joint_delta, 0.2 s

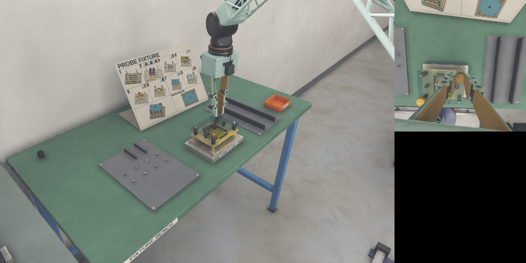R joints 17 49 81 0 50 169, 897 -262 121, 0 0 -100, -9 -100 0, 25. Torso joints 155. Base. Camera 277 534 710, 55 -60 -57, -73 -68 1

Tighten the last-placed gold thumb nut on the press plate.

R501499502506497495514 B500500500
